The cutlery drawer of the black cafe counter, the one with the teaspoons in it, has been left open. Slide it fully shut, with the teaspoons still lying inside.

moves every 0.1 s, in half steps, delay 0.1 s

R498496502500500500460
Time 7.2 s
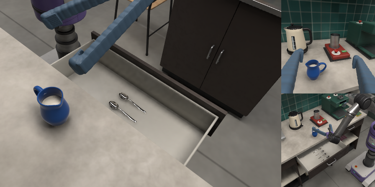C551 R457591361423537448447507584190e488471465

R507504512502498498460
R524516531504492496460
R541526550506486494460
R552534567510484493460
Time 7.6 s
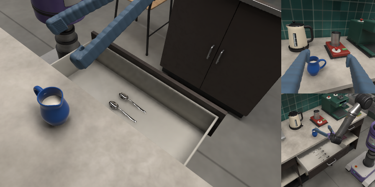C551 R461594365426539445443506582138e488469468

R558540575513484491460
R558540577513484491460
R558540577513484491460
R556538577512484493460
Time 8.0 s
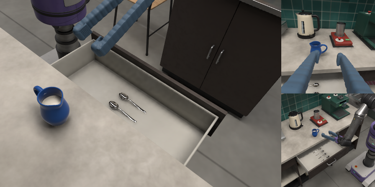C551 R474603382436547439432504573055e493464480

R554538579512484493460
R554540579513484491468
R554540579513484491500
R554538577510484493500
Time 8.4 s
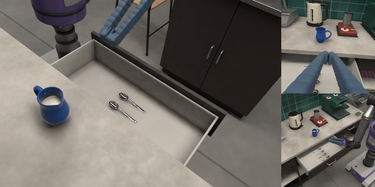C551 R486613399448554434423503563000e498461492

R554540577510484493500
R554542577510482493500
R552544577510482493500
R552548575510482493500
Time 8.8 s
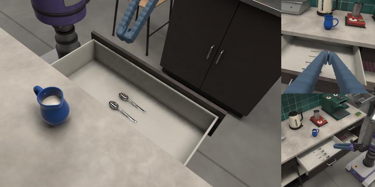C551 R499623416460560430414503551000e503460504

R552556569510480493500
R548560567508480494500
R543566559508482494500
R535570546508482494500
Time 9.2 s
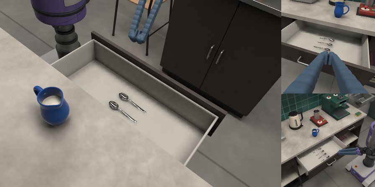C551 R510637432473564428408504538000e510464514

R522562529508486494500
R509548517506490496500
R502528508
R500508502504498498500
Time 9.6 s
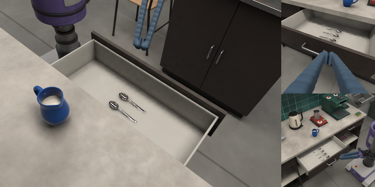C551 R515650437481567428405505530000e518472517

hold
hold
hold
hold
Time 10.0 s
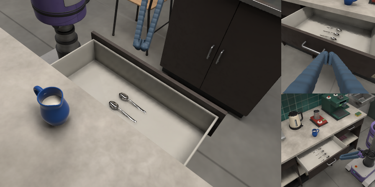C551 R515650437482568429405505529000e518472517

hold
R498492502
hold
hold
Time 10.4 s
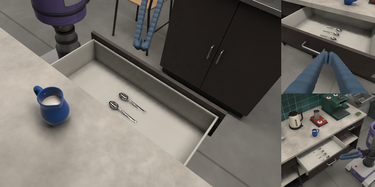C551 R515650437482568429405505529000e517472517

hold
R498514500
R496534500
R490552491
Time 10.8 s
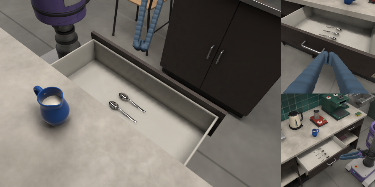C551 R514652437482568429405505530000e518473516

R483558483498500500500
R476550473
R474534468
R472516468500498498500
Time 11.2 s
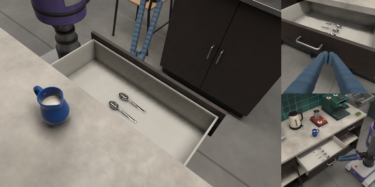C551 R511665433481567428405505530000e525485511

R476502471
R476496473
R472496466
R461496454
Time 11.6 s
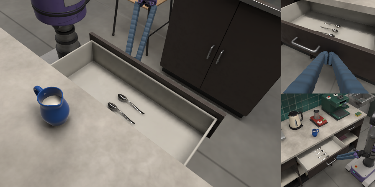C551 R505666426482567428404506529000e524488503

R451494441498498502500
R442494431
R438494426
R436496422498500502500
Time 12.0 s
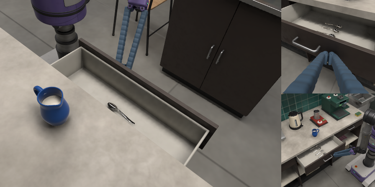C551 R495666413484567428404506527000e518488489

R436496424
R438496426498500502500
R438494424
R436494424498500502500
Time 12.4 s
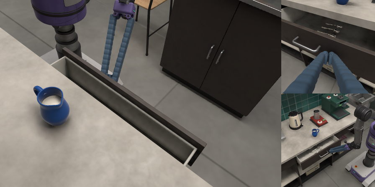C551 R482666396484567427404505526000e507488470

R436496424496500502500
R440496428
R446496435498500500500
R455494445
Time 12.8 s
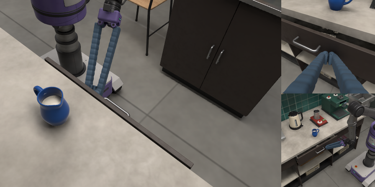C551 R470666381485566426403505525000e493489454

R462494456498500502500
R474494468
R481496479
R489496487
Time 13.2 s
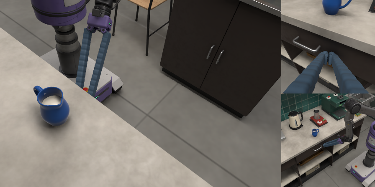C551 R463666372485566426403505524000e483489445

hold
hold
hold
hold
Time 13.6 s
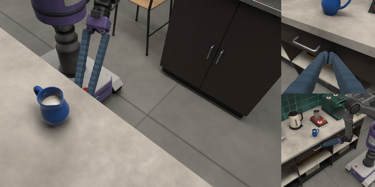C551 R462666371485565426403505525000e482490444

R496496498
R494496496
R494496496
R496496496
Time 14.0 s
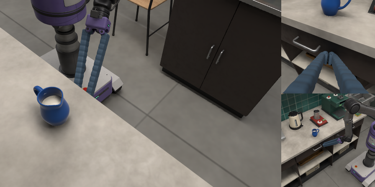C551 R462666371485565426403505525000e482490444

R494496496
R494496496
R494496496
R494496494
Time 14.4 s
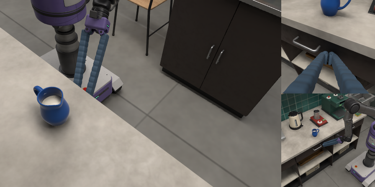C551 R461666370485565426403505524000e481490444

R492496494
R498496500
hold
hold
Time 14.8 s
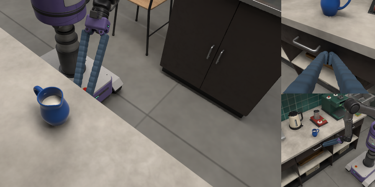C551 R461666370485565426403505525000e481490444

hold
hold
hold
R505486516
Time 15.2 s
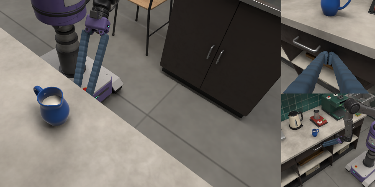C551 R461666370485565426403505525000e481490444

R514476537500500500540
R525466560500500500540
R532462572500500500540
R537456580500500500540
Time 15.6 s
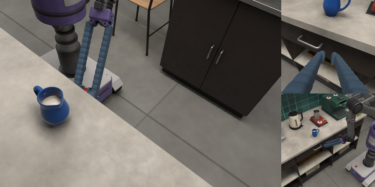C551 R465661379485565426403506524037e485486450

R537454586500500500540
R535454586500502500540
R533458580500502502540
R526466562502502502540
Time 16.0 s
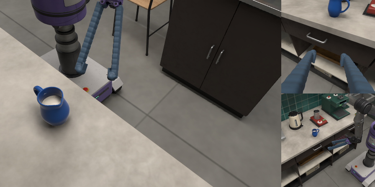C551 R474652398486565425403506524105e496477468

R518476541502502500540
R509486521502500500540
R502494508500500500537
hold
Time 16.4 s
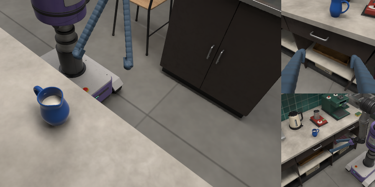C551 R477648406485565425403506524183e500472479

hold
hold
hold
hold
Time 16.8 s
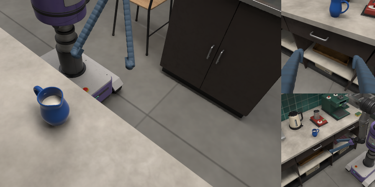C551 R477648406485565425403506524190e501472479

hold
hold
hold
hold
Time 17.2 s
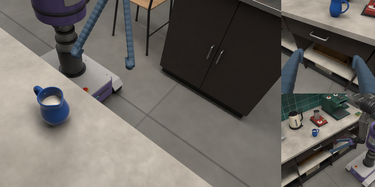C551 R477648406485565425403506524190e500472479

hold
hold
hold
hold
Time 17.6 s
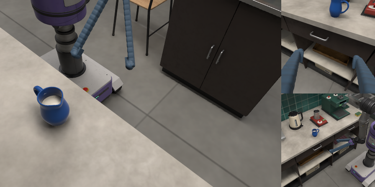C551 R477648406485565425403506524190e500472479

done
